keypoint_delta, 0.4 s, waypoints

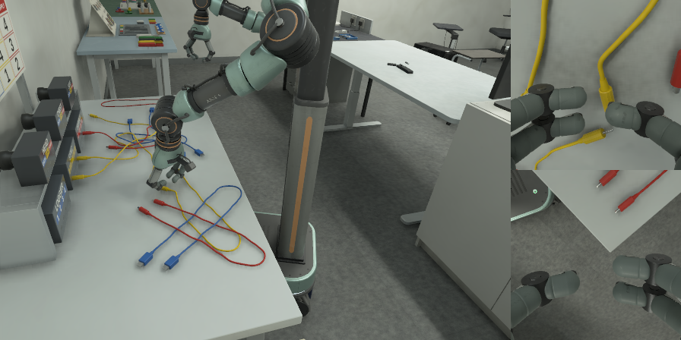R -216 413 1505, -9 100 0, -92 -8 38, 24, tips 0 -21 130, 12 20 130, -12 20 131. L -214 557 804, -14 96 24, -58 12 -81, 14, tips 0 16 127, 12 -15 129, -12 -16 129. Base. Camera 580, 2 53 85, 100 -5 0

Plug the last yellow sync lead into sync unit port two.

R500500500500500501500499501t500499501i500500500m500501500 L502516502493501482481500498t500501502i500499502m500499502
